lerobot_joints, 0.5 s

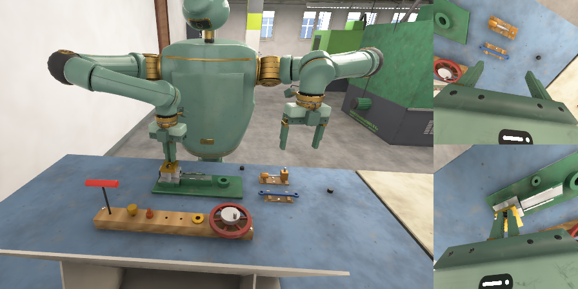R joints 105 32 -107 127 -119 90 -100, 351 -102 99, 2 1 -100, 21 98 1, 9. L joints 122 67 -109 124 135 -108 99, 385 299 188, 0 0 -100, -17 99 0, 90. Torso joints 343. Base. Camera 953 88 473, -88 -5 -46, -7 100 2
{"right_j1.pos": 105.5, "right_j2.pos": 32.1, "right_j3.pos": -106.6, "right_j4.pos": 127.3, "right_j5.pos": -119.1, "right_j6.pos": 90.4, "right_j7.pos": -100.2, "right_grip.pos": 8, "left_j1.pos": 122.4, "left_j2.pos": 67.2, "left_j3.pos": -109.1, "left_j4.pos": 124.3, "left_j5.pos": 135.0, "left_j6.pos": -107.6, "left_j7.pos": 99.2, "left_grip.pos": 82, "t1.pos": 343.3, "forward.pos": 0.0, "left.pos": 0.0, "turn_left.pos": 0.0}

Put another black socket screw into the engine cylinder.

{"right_j1.pos": 96.6, "right_j2.pos": 32.9, "right_j3.pos": -98.0, "right_j4.pos": 126.7, "right_j5.pos": -127.3, "right_j6.pos": 101.7, "right_j7.pos": -39.1, "right_grip.pos": 0, "left_j1.pos": 122.1, "left_j2.pos": 67.1, "left_j3.pos": -109.2, "left_j4.pos": 124.2, "left_j5.pos": 134.7, "left_j6.pos": -107.3, "left_j7.pos": 99.0, "left_grip.pos": 82, "t1.pos": 344.9, "forward.pos": 0.0, "left.pos": 0.0, "turn_left.pos": 0.0}
